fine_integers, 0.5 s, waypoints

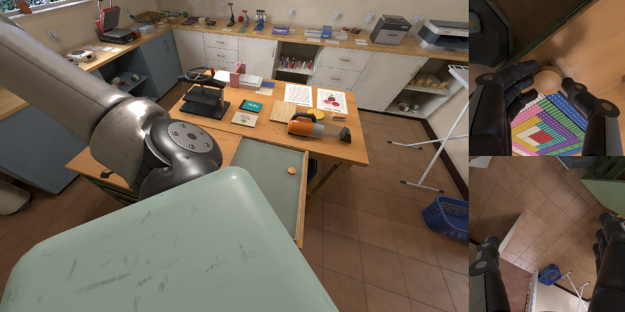R 388 -357 443, 0 0 -100, 0 100 0, 126, tips 0 -75 145, 23 74 147, 0 74 147, -23 74 147. L -143 605 60, 1 -4 -100, -7 100 -4, 36, tips 0 29 145, 23 -20 146, 0 -25 147, -23 -19 146. Base. Head 64 52. Camera 83 69 731, 27 55 -79, 90 -44 0
38842,-35678,44343,-2,-31407,-7,12610,0,-7530,14509,2303,7364,14674,0,7364,14674,-2303,7364,14674,-14288,60470,6041,-1145,31299,-623,3601,0,2871,14510,2303,-1972,14585,0,-2499,14713,-2303,-1895,14597,0,0,0,11133,9060

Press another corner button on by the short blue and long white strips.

38909,-35763,44289,-5,-31388,-35,12610,0,-7528,14510,2303,7361,14675,0,7360,14675,-2303,7361,14675,-14225,60580,5609,-1154,31401,-524,2095,0,2458,14409,2303,-1984,14580,0,-1755,14504,-2303,-1883,14602,3,-1,0,11116,9065
